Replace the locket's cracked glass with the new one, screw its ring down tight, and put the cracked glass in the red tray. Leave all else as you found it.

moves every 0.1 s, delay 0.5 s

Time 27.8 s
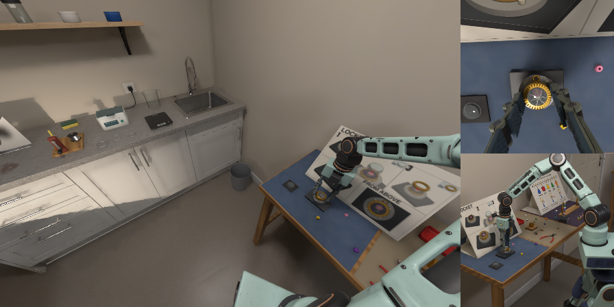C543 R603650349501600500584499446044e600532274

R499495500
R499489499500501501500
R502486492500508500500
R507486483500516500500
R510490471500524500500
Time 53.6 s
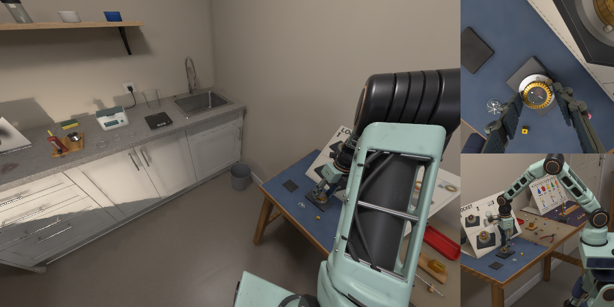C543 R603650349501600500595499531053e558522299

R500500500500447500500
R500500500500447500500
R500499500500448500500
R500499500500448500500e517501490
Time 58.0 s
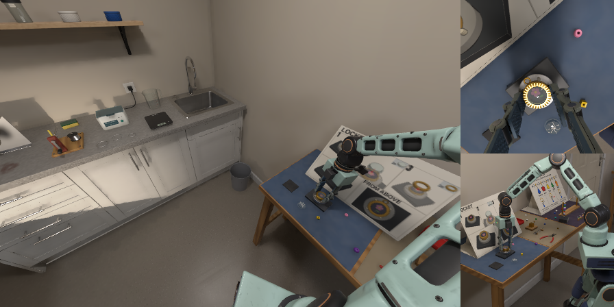C543 R603650348499600500500500400043e592527278

R501500499499554500500
R501500499499555500500
R501500499499555500500e487497508
R500500499499554500500
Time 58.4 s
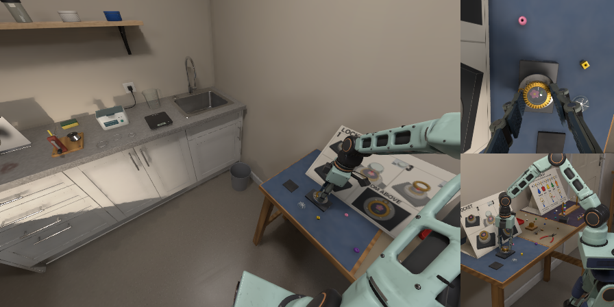C543 R602650348499600501427500432043e585523282

R500500499499554500500
R500500499499554500500
R500499499500554500500
R500499499500554500500
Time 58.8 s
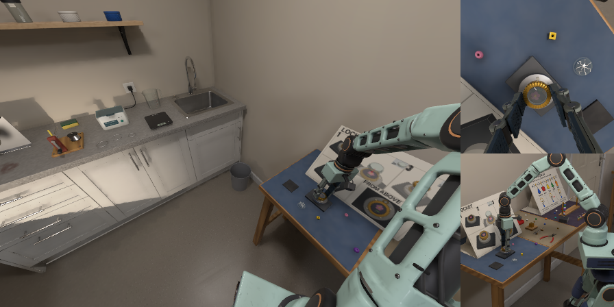C543 R602650348499600501400499508043e578522286

R500499499500554500500
R500499499500554500500
R500499499500555500500
R500499499500555500500
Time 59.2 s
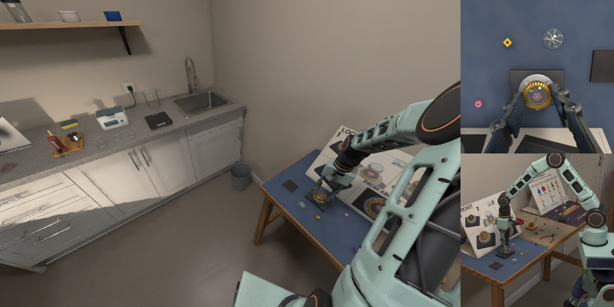C543 R601650348500600501438499578043e572521290

R499499499500554500500
R499499499500554500500
R499499500500555500500e488502508
R500499500500554500500
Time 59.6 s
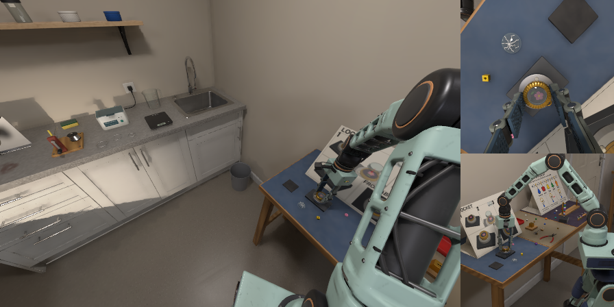C543 R602650349500600501515499599043e565521294

R500499500500554500500
R500499500500554500500
R500499500499554500500
R500499500499554500500
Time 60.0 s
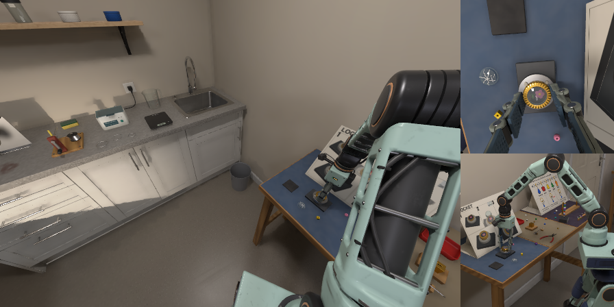C543 R602650349500600501583499556043e559521298

R500499500500541500500
R500499500500520500500
hold
hold
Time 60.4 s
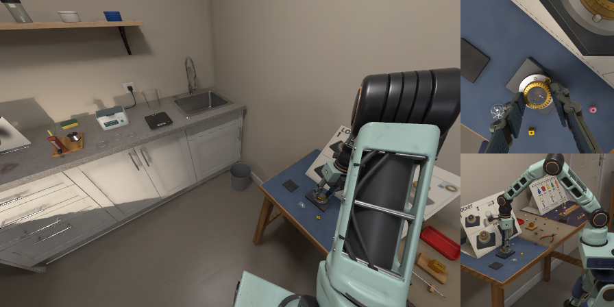C543 R603650349500600500597500477043e553523302

hold
hold
R500498500
R500498499
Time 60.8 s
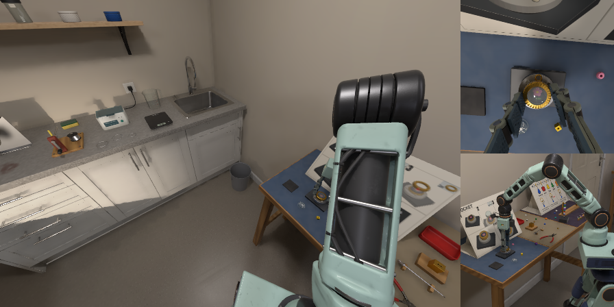C543 R603650349500600500581500442043e550525304

hold
hold
R500498499500500500514
R500498499500500500509
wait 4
R500500500500488500500
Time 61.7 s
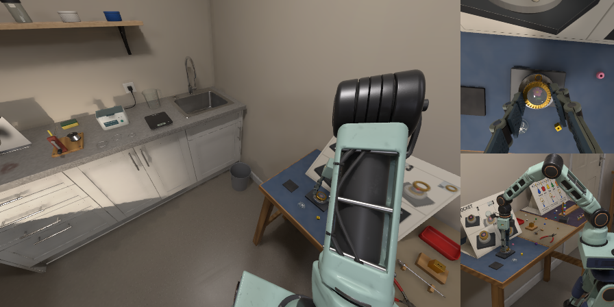C543 R603650348500600500582500442045e549524304

R500500500500467500500
R500500500500452500500
R500500500500448500500
R500499500500447500500
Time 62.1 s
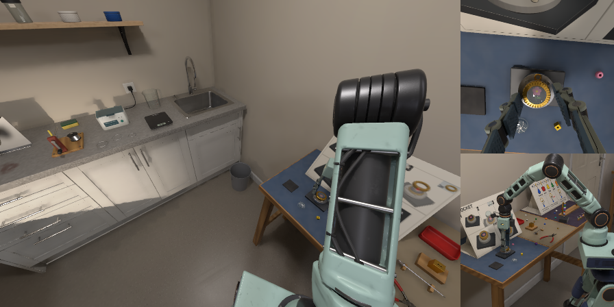C543 R603649348500600500582500442053e549524304

R500500500500447500500
R501500500500448500500e518496489
R501500500500447500500
R501500500500448501500
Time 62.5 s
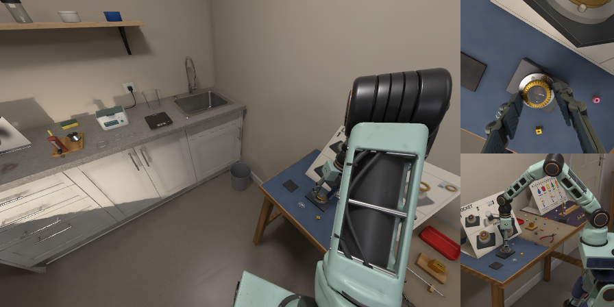C543 R603650349501600500600499501053e554522301

R499500500500448501500
R500500500500448500500
R500500499500448500500
R500500500500447500500
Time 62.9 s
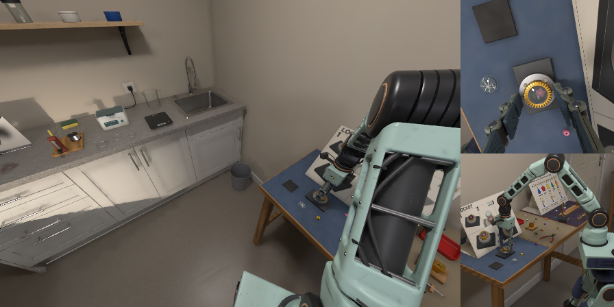C543 R602650349501600500568499573053e561521297

R500499500500447500500
R499499500500447501500
R500500500500447501500
R500501500500447500500
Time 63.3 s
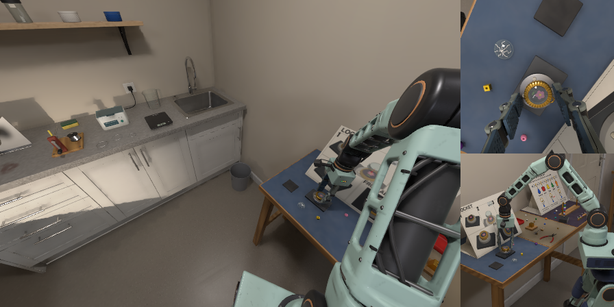C543 R602650348500600500496500600053e567520293

R500500500500448500500
R499500500500447500500
R500500500500447500500
R500501500500447500500
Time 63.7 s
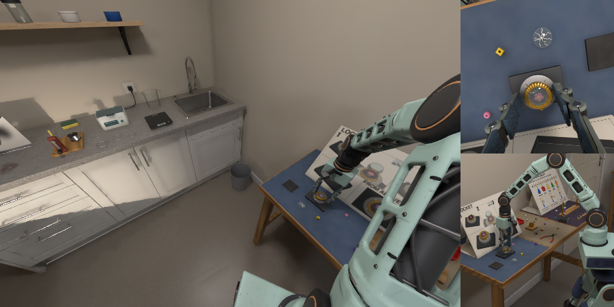C543 R601649348500600500424499565053e573521289

R500501500500447500500e518505490
R500500500500448500500
R500500500500448500500
R500500500500447500500
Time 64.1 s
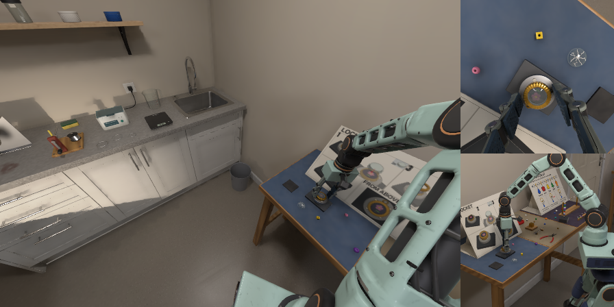C543 R602649347500600500400500492053e579521286

R501500500500448500500
R501500500500448500500
R500500500500447500500
R500500500500447500500
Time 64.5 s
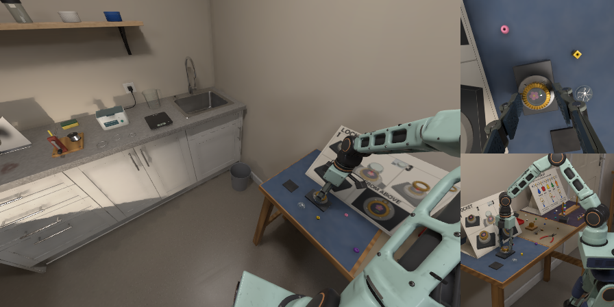C543 R602650347500600500437500422053e586524282

R500500500500448500500
R500500500500447500500e518513490
R499500500500448500500
R500500499500459500500
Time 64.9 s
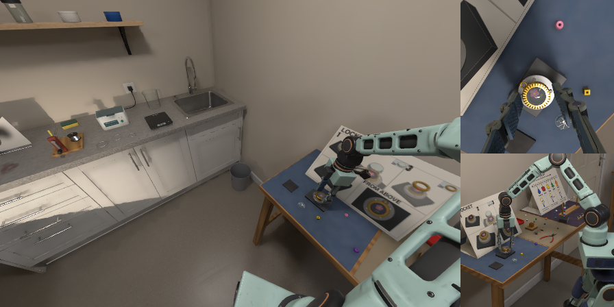C543 R603650348500600500512500401053e592527278

R500500500500481500500
hold
hold
hold
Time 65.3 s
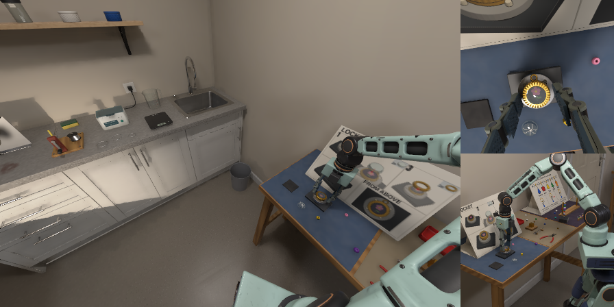C543 R603649348501600500580499440053e599531274

hold
hold
R500501500
hold
hold
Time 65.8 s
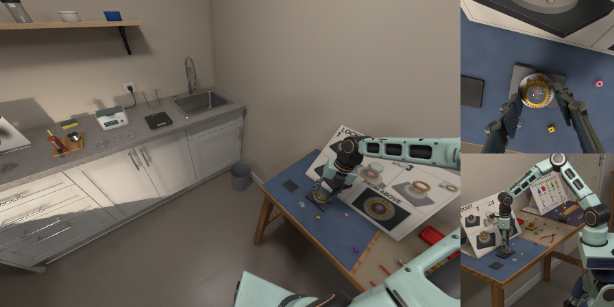C543 R603649348501600500589499454053e601532273

hold
R499500500500500500483
hold
R500500500
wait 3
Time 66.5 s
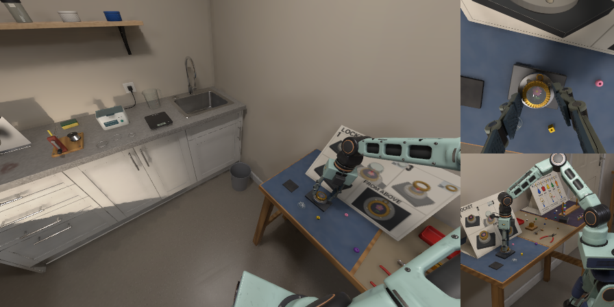C543 R603649348501600500589499454052e601532273

R500500500500507500500
R500500500500520500500
R501500500500534500500
R501500500500545500500
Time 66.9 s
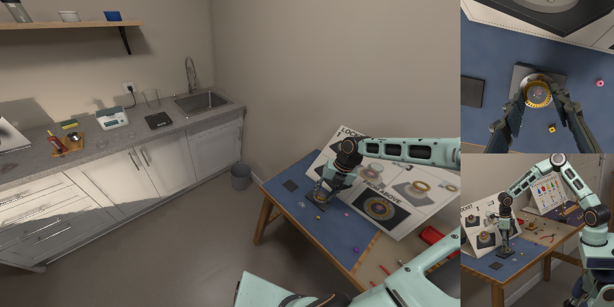C543 R603649348501600500589499454044e601532273

R501500500500551500500
R502500499500552500500
R502500499500552500500
R502500499500553500500
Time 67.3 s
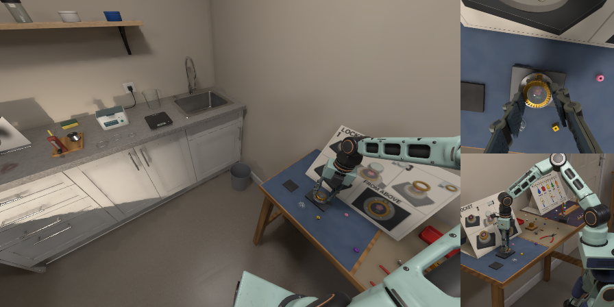C543 R603649348501600500577500437044e598530275

R502500499500553500500
R501500498500553499500
R501500498499553499500e486493508
R501500497499553500500
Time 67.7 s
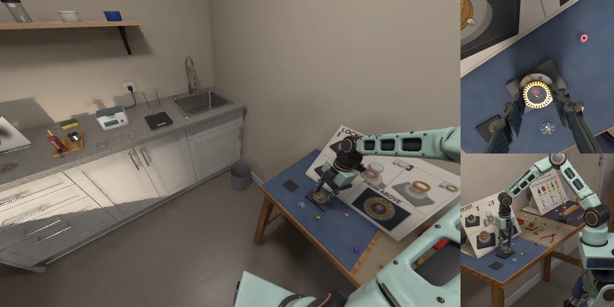C543 R603649348500600500513500401044e592526278

R501500497499553500500
R501500497499554500500
R500500497499553500500
R500500497499552500500
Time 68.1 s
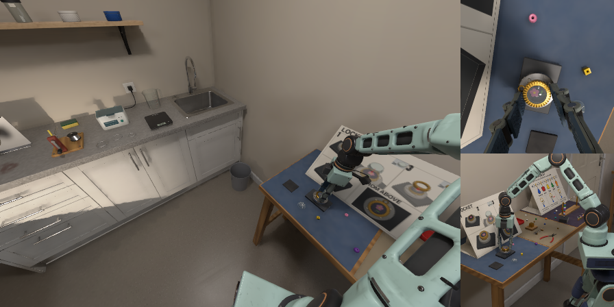C543 R602649348499600500438500422044e585523282

R500500497499554501500
R500500497499553501500
R499500497499553501500
R499500497499553501500
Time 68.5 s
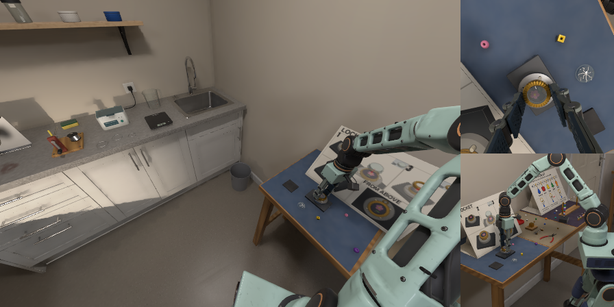C543 R602650348500600501400500490044e579521286

R499500497499553501500
R498500498499553501500
R498500498500553500500
R498500499500553500500e488500507
